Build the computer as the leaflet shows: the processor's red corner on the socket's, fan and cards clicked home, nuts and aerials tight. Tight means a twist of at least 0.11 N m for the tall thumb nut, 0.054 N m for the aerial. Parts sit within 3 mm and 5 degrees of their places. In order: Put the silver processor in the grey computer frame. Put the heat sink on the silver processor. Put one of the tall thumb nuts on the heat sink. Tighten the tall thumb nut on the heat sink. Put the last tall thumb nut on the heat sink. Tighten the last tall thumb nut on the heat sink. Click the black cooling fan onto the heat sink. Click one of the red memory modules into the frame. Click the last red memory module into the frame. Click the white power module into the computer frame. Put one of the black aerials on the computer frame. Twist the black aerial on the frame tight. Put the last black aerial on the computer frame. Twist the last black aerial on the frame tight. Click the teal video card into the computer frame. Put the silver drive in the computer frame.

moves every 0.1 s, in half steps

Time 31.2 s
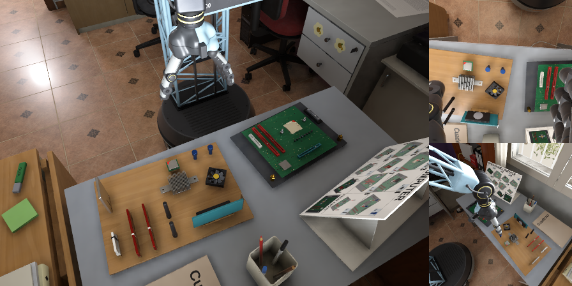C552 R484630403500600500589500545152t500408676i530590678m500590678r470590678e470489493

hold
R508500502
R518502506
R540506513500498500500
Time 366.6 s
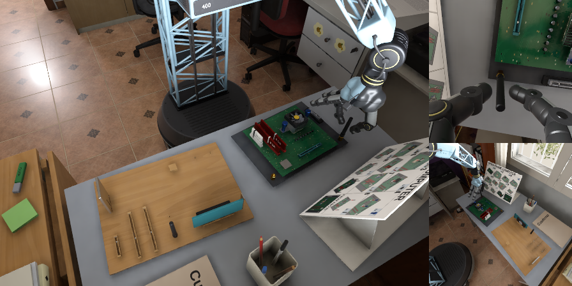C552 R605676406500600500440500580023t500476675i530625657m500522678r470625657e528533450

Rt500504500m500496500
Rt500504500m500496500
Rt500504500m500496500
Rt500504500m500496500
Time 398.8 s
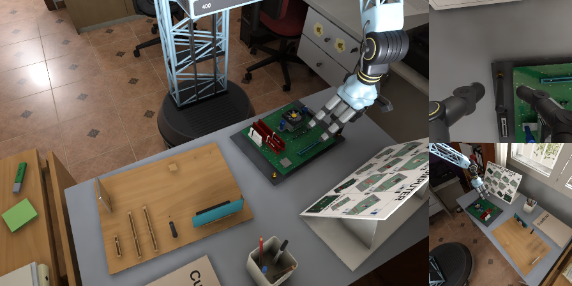C552 R604677410500600500411500455043t500466676i530622659m500533678r470622659e581534496

R498500504t500505500m500495500
R498498504
Rt500505500i500503497m500495500
Rt500505500m500495500
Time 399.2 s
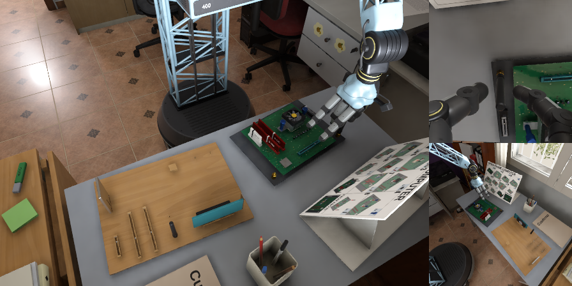C552 R603677410500600500411500455032t500471676i530621660m500527678r470621660e581534497

Rt500505500m500495500
R500500500t500504500m500495500
Rt500504500m500495500
Rt500504500m500495500
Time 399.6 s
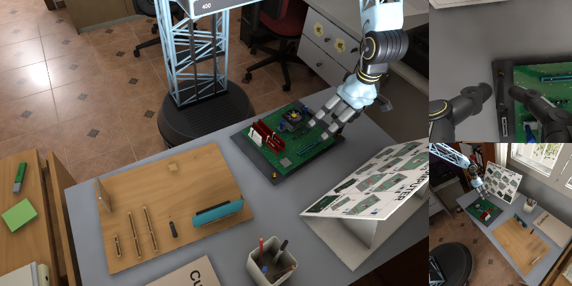C552 R603677410500600500411500455022t500476676i530621661m500522678r470621660e581534497

Rt500504500m500495500
Rt500504500m500495500
Rt500504500m500495500
Rt500504500m500495500
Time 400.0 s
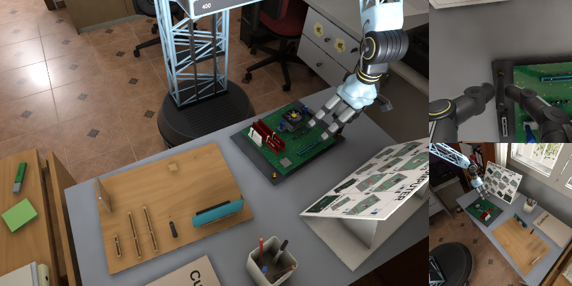C552 R603677410500600500411500455011t500481676i530621661m500515678r470621660e581534497

Rt500504500m500495500
Rt500504500m500501500
R500500500500502500500t500504499m500492497
R500500500500510500500t500511495i500500499m500479490r500499500
R500500500500520500500t500519491i500496503m500467483r500496503
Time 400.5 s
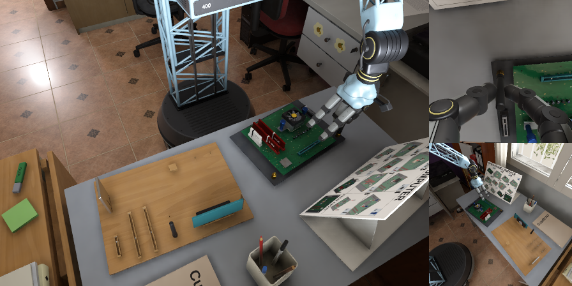C552 R603677410500600500410500457007t500483676i530620661m500513678r470620661e581534497

R500500502500530500500t500521490i500494505m500467482r500493505
R500500500500534500500t500521490i500495504m500467482r500495504
R500500500500536500500i500496503m500467482r500497502
R500498500500536500500i500496502r500499501
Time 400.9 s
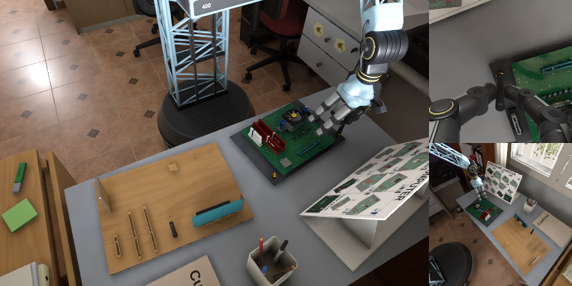C552 R603677410500600500402500478005t500484675i530612668m500513678r470610669e583536499

R500500500500532500500i500497502
R500500498500526498500i500498501r500497502
R500500498500520498500i500495503r500498501
R500500498500518500500
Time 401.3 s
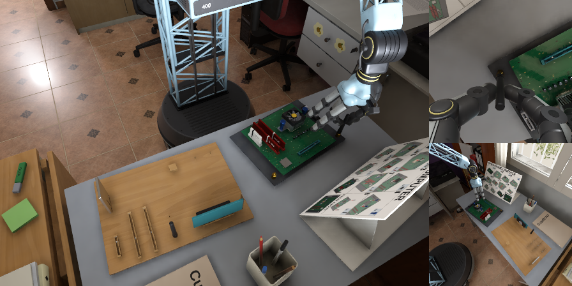C552 R603677411500600500400500496005t500484675i530608670m500512678r470608670e585537500

R500500498500514500500i500496502r500498501
R500500498500512500500i500497502r500496502
R500500498i500497502
Ri500497501r500496502
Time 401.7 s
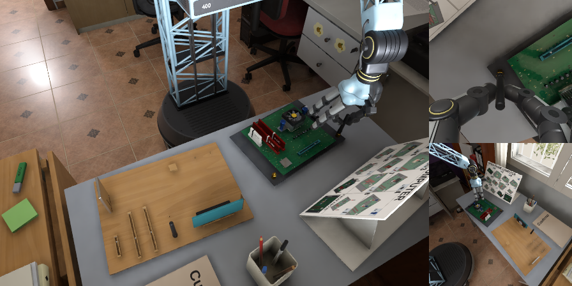C552 R603677411500600500400500505005t500484675i530602673m500512678r470604672e586537501

Ri500499500r500496502
hold
Ri500497501r500496502
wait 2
Ri500497501r500498501
hold
Rt500517492m500473486
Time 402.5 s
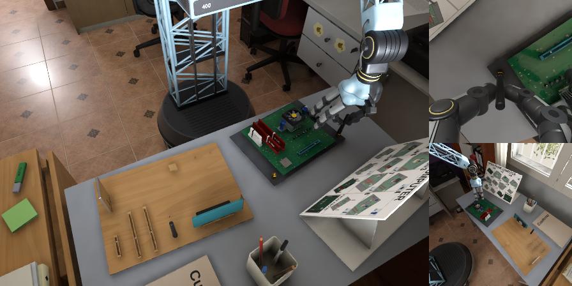C552 R604677411500600500400500505006t500484675i530596676m500513678r470597675e586537501

Rt500506498i500501500m500489496r500500499
Rt500499500i500502499m500500501r500501500
Rm500501500
Rr500501500
Rt500499500m500500499
Rt500498499m500501499
Rt500493500i500508496m500507500r500507496
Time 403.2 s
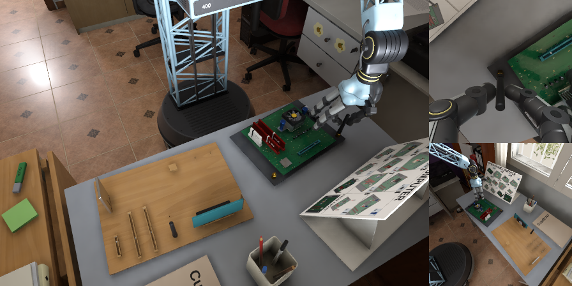C552 R603677410500600500400500505010t500482675i530597675m500515678r470598675e586538500

R500500500t500488500i500518490m500512500r500514491
Rt500491500i500520488m500509500r500516490
Rt500496500i500516489r500516489
Ri500510492m500501500r500513490
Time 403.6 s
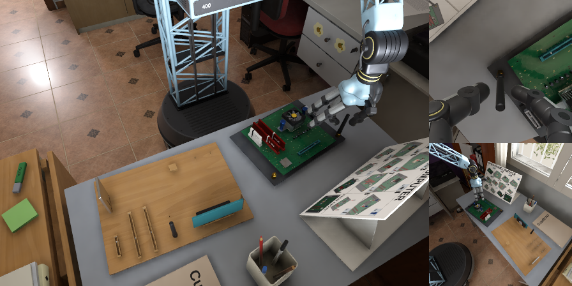C552 R604677410500600500400500505029t500472675i530615665m500525678r470613666e586538500

Ri500507494r500509493
R500498500
R500492500r500503498e502500506
R500474500500494500500
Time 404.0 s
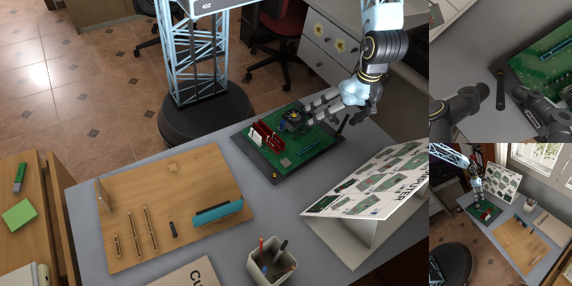C552 R604677410500600500400500505030t500472675i530624658m500526678r470624657e586537501

R500456500500488500500i500501499
R500442500500482500500r500501499
R498438500500478500500
R498446500500478500500
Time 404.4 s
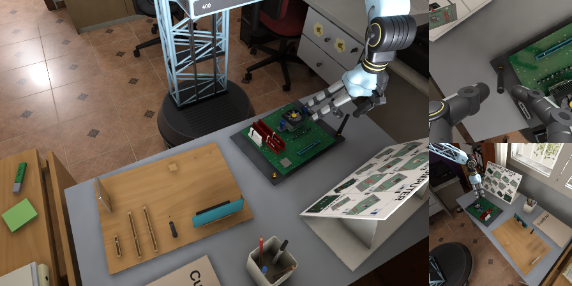C552 R604666410500600500400500494030t500472675i530625657m500526678r470623658e582531503

R496458498500480500500
R496478498502488500500
hold
hold
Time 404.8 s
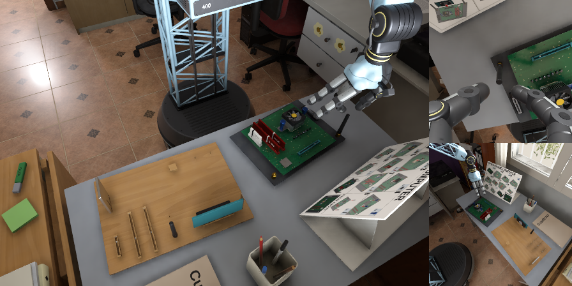C552 R603661410500600500401500484030t500472675i530625657m500526678r470623658e580527503

hold
R490498494500494500500
R478498489500488500500
R457498475500478500500
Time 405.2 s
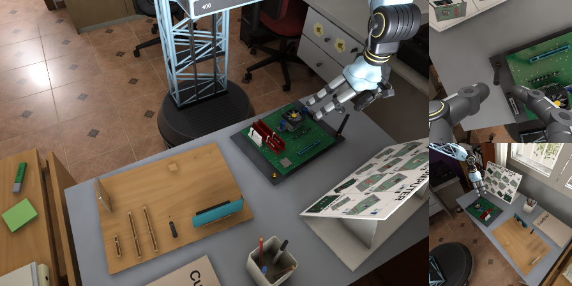C552 R602661410500600500402500482030t500472675i530625657m500526678r470623658e579527502

R441500465500470500500e475490467
R431500460500464500500
R429500458500460500500
R427496456500460500500
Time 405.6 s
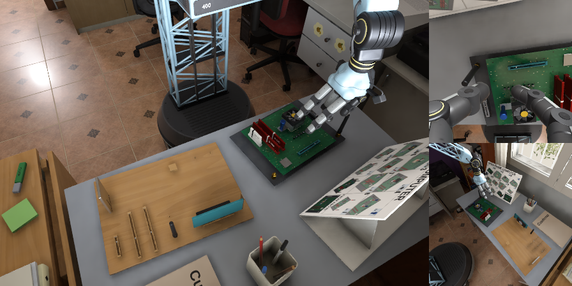C552 R590661403500600500408500461030t500472675i530625657m500526678r470623658e572524494

R425496456500460500500
R427496458500460500500
R427498458500460500500
R427498458500462500500
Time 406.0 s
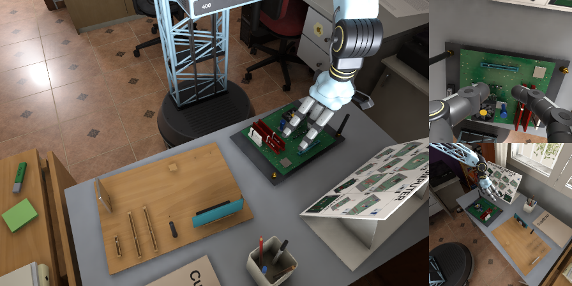C552 R573660393500600500426500433030t500472675i530625657m500526678r470623658e562522485

R427498458500462500500
R425498458500460500500e457496461
R425502458500460500500
R427504460500462500500
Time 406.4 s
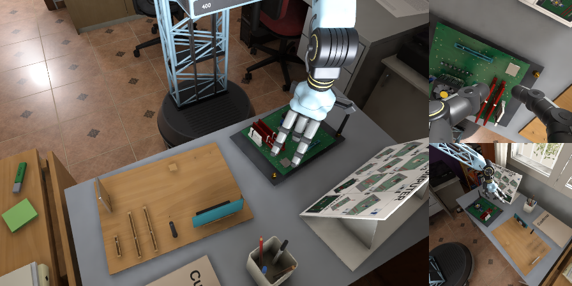C552 R558660384500600500448500415030t500472675i530625657m500526678r470623658e553521476

R427502460500462500500
R427500458498460500500
R427500458498460500500
R427500456500462500500
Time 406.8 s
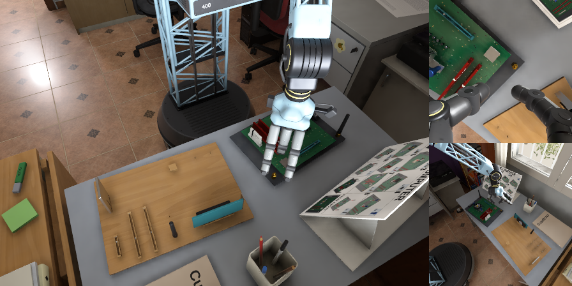C552 R543661376500600500474500404030t500472675i530625657m500526678r470623658e542521468

R427500452500462500500
R425500450500460500500
R425500450500460500500
R427500450500460500500
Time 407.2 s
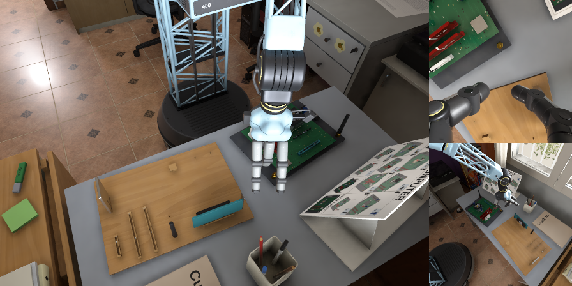C552 R528661366500600500502500400030t500472675i530625657m500526678r470623658e531523459

R429502448500462500500e449520463
R431500448498462500500
R429500446498460500500
R429502446500460498500
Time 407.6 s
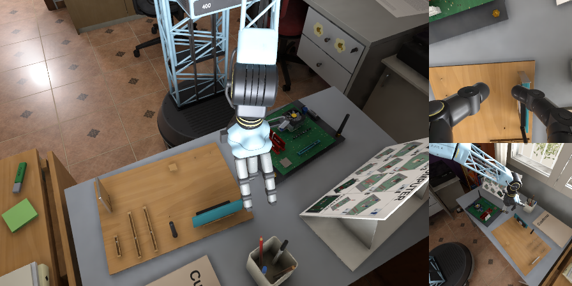C552 R514661355500600500530500405030t500472675i530625657m500526678r470623658e520527452

R427506446500462500500
R427504446500462500500
R429500446498460500500
R427498448498460500500e447536469
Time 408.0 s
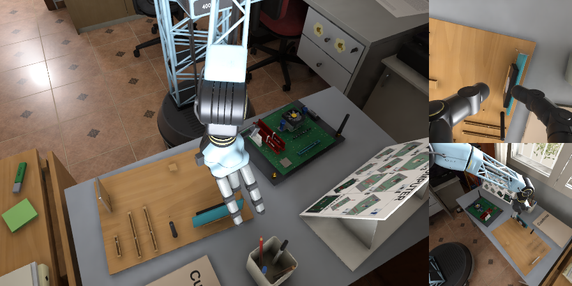C552 R500661346500600501552501415030t500472675i530625657m500526678r470623658e507534444

R427500448498460500500
R429500448500462500500
R425500446500462500500
R427502448500460500500
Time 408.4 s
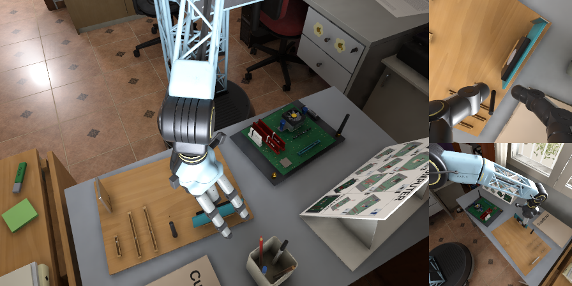C552 R484661334500600501577501436030t500472675i530625657m500526678r470623658e496544438

R431504450498460500500
R439514455498464498500
R447530463498470500500
R465552473498480500500
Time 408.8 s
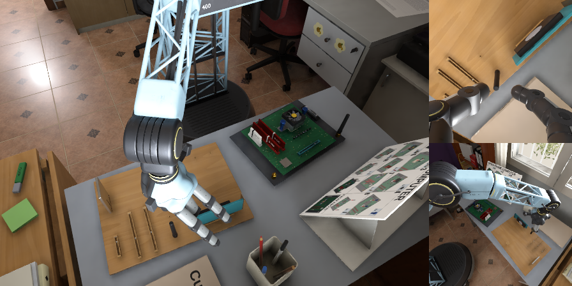C552 R472663325500600501590500455030t500472675i530625657m500526678r470623658e485556432

R484568482
R494562492
R498546498
R502532500
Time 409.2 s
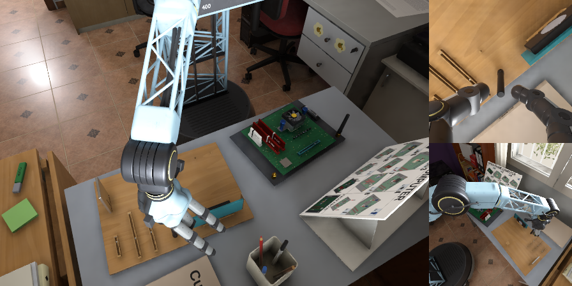C552 R468676322500600500592500461030t500472675i530625657m500526678r470623658e483565429

R502532502
R502528500
R500518500
R500506500500500500500
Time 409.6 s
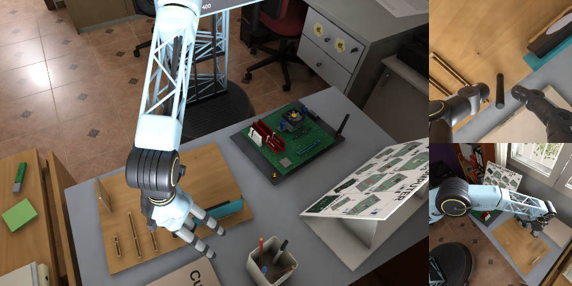C552 R468682322500600500592500461030t500472675i530625657m500526678r470623658e483568428

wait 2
Rm500499500
Rt500504500m500496500
hold
R500500500t500504500m500496500
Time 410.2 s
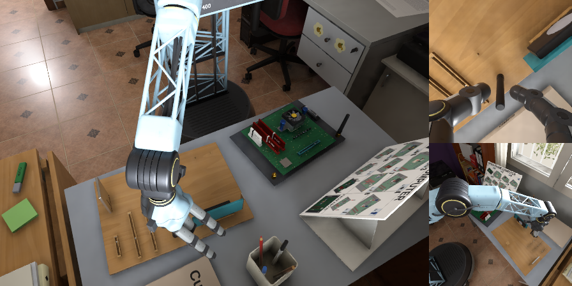C552 R468682322500600500592500461025t500475675i530625657m500523678r470623658e482568428

Rt500504500m500496500
Rt500504500m500496500
Rt500504500m500496500
Rt500504500m500496500
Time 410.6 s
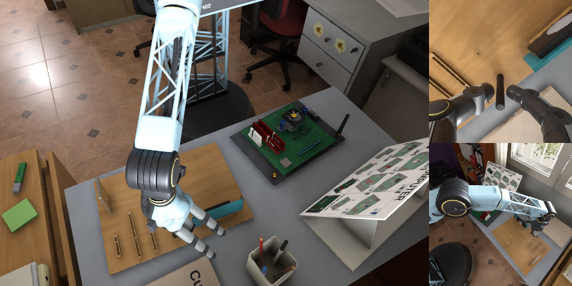C552 R468682322500600500592500461015t500479675i530625657m500518678r470623658e482568428

Rt500504500m500495500
Rt500504500m500495500
Rt500504500m500495500
Rt500501500m500497499r500501499
Rt500505498i500495504m500490496r500499501
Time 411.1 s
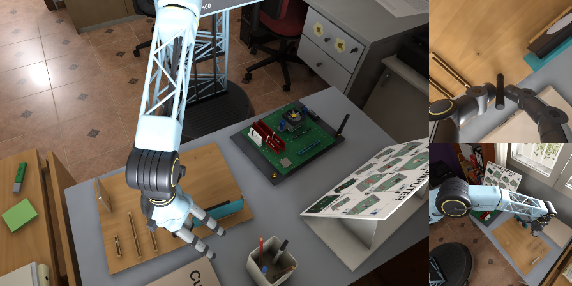C552 R468682322500600500592500461008t500482676i530625657m500514678r470623659e482568428

Rt500509496i500493506m500484493r500495505
Rt500510495i500493506m500484492r500491507
Rt500511496i500492506m500483493r500492506
Ri500492506m500483493r500492506
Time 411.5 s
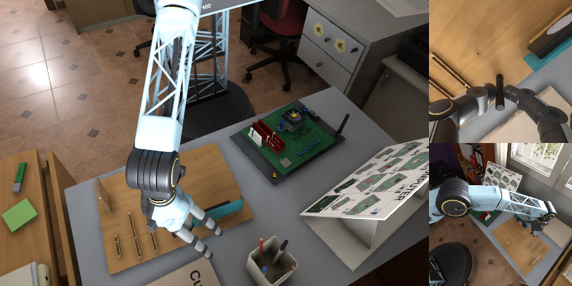C552 R468682322500600500592500461006t500483675i530615665m500513678r470614666e482568428

Ri500492505r500492505
Ri500492505r500492505
Ri500492505r500492505
Ri500492505r500492504
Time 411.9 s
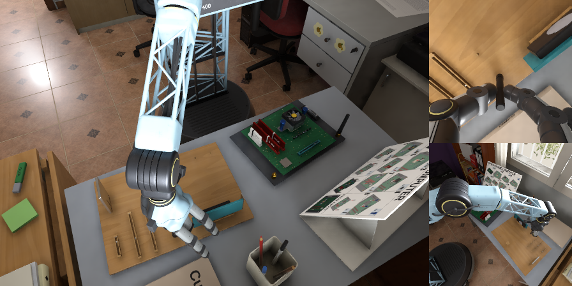C552 R468682322500600500592500461006t500484675i530605671m500513678r470604672e482568428

Ri500492505r500494503
Ri500492504r500496502
Rr500495502
hold
Ri500497501
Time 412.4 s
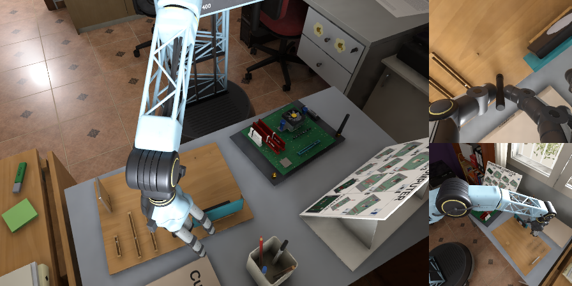C552 R468682322500600500592500461006t500484675i530596676m500513678r470596676e482568428

R500496500
R500492500
R500488500
R500484500
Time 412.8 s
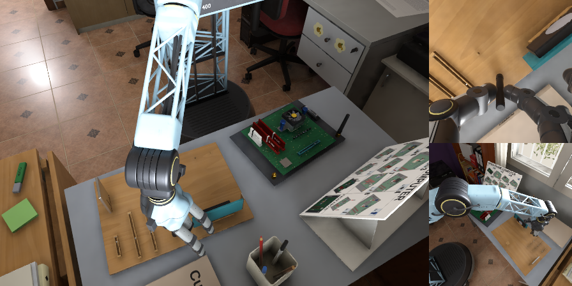C552 R468680322500600500592500461006t500484675i530594676m500513678r470595676e482568428

R500476500
R500468502
R500466502500496500500
R500464504500492500500
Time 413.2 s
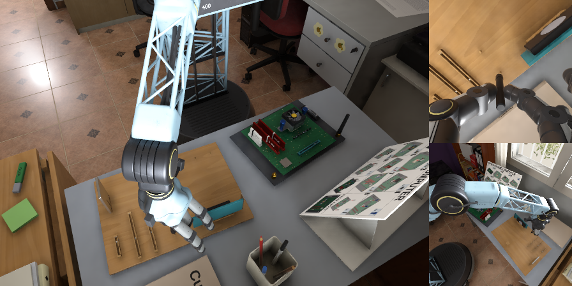C552 R468674322500600500593500463006t500484675i530594676m500513678r470595676e483564429

R500448504500484500500
R502430508500476500500e504456514
R512432514502470500500
R522448519502466500500
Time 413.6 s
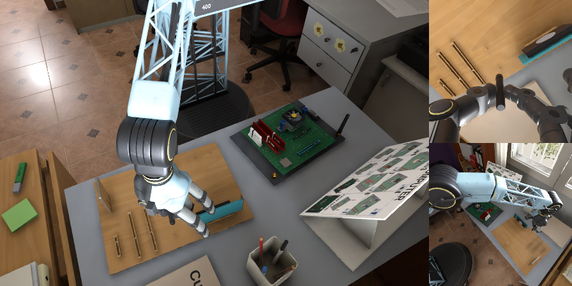C552 R470662324500600500598500480006t500484675i530594676m500513678r470595676e483555432

R535472527502464500500
R545488533500462500500
R553498535500460500500
R553498533500460498500
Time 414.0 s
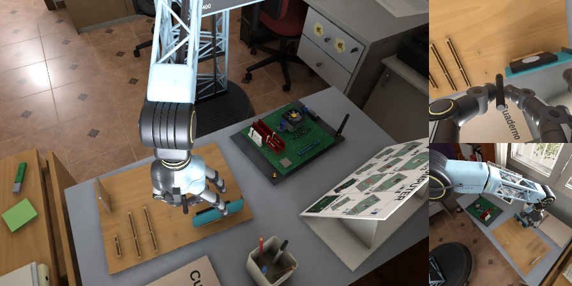C552 R479660331500600500600500507006t500484675i530594676m500513678r470595676e486545436

R549498533502462498500
R549498535502462500500
R549500535500462500500
R549500535500462498500
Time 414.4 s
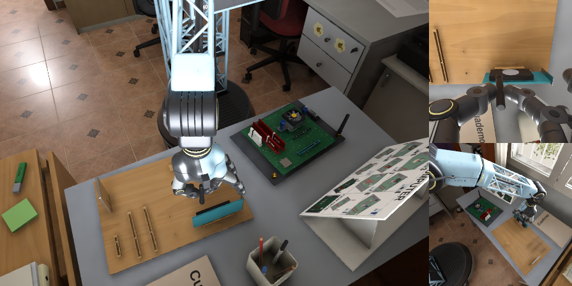C552 R489660338501600500594499534006t500484675i530594676m500513678r470595676e488538440

R547500533502460498500
R547500533502460500500
R549500535500462500500
R549498535500462498500
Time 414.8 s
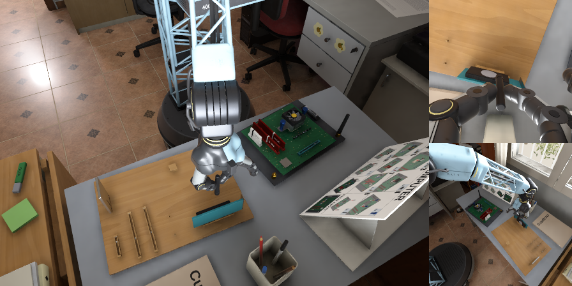C552 R499659345501600500581499559006t500484675i530594676m500513678r470595676e490533443

R547500535502462498500
R547502533502462500500e512480512
R549502531502462500500
R553500531502460498500
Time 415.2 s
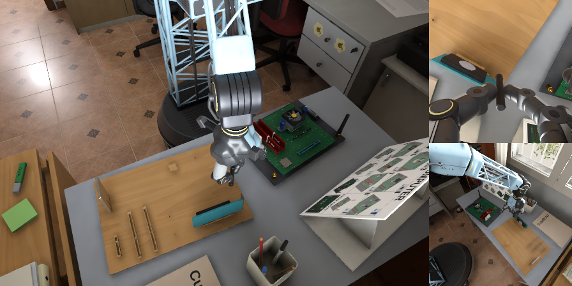C552 R509660351501600502562498579006t500484675i530594676m500513678r470595676e492529446

R553502527502460498500
R551502527500462500500
R553502527500462500500
R553502527502462500500
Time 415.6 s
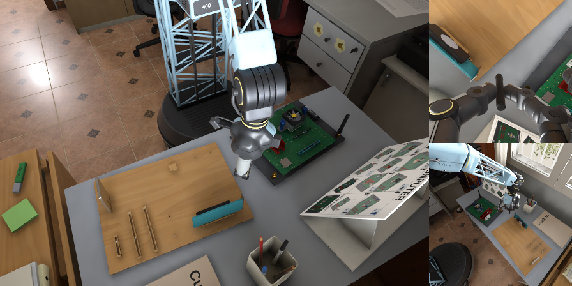C552 R520660357501600502537498593006t500484675i530594676m500513678r470595676e494527448

R551502527502462500500
R553504529502462498500
R553504529500460498500
R551504527500460498500e518494506
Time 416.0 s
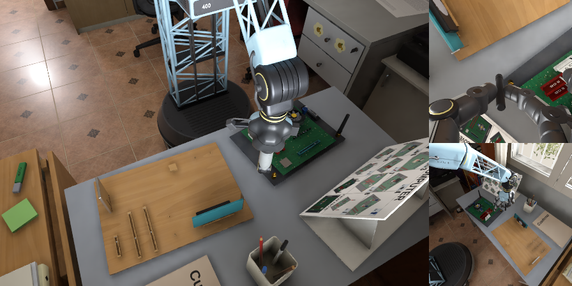C552 R529661361500600503514497599006t500484675i530594676m500513678r470595676e496526448

R551506527500462500500
R553512527502462500500
R545524523502464500500
R534538519500468500500e496520484
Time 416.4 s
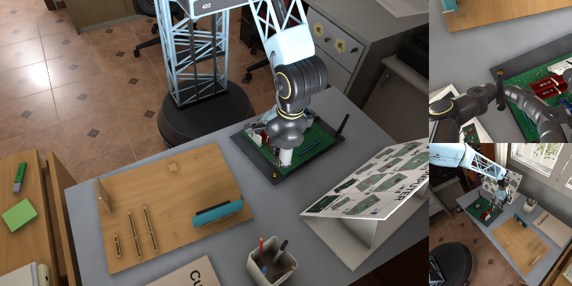C552 R540665367499600504484496599006t500484675i530594676m500513678r470595676e500526448

R524540513500476500500e484526480
R514534506500486500500
R504526502500494498500
R502520502
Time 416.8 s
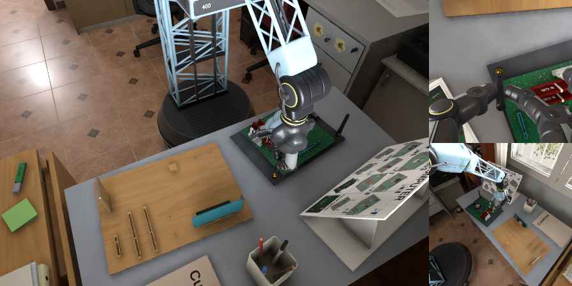C552 R543671368499600504475496597006t500484675i530594676m500513678r470595676e498531445

R498512500
R500506498500500500500
R500502500
hold
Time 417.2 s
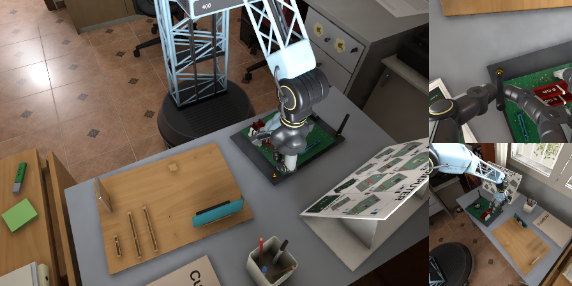C552 R543673368499600504474496597006t500484675i530594676m500513678r470595676e498532444

hold
hold
R500504500
R500508500
R500510500
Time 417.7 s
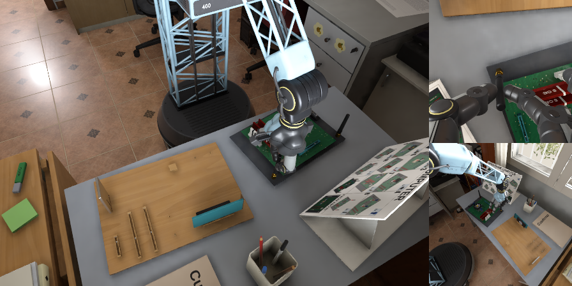C552 R542673368499600504475496597006t500484675i530594676m500513678r470595676e498532444

R500508500
R500508500
R500508500
R500508502
